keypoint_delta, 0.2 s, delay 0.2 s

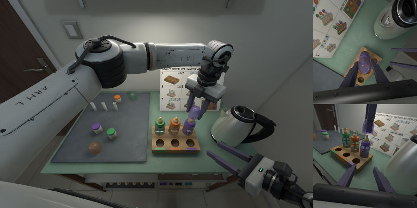R 261 467 194, -47 47 75, 85 1 53, 63. L 174 362 316, 0 100 0, 66 0 -75, 47. Base. Head 12 44. Camera 557, 0 69 72, 100 0 0

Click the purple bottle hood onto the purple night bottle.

R500500500 L499505501494499505504499495 B500500500 E499500
